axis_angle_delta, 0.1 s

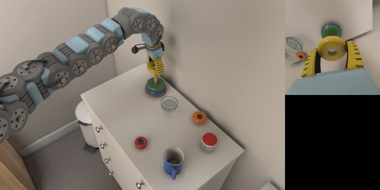R 546 -595 156, 2 -11 -99, 98 19 0, 76. Base. Camera -307 -343 948, 65 -14 -74, -23 -97 -2

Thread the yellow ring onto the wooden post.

position: -0.1 -0.4 -0.5; rotation: -0.55 -0.83 0.04 0.2; gripper: 7.2
base: 0.0 0.0 0.0
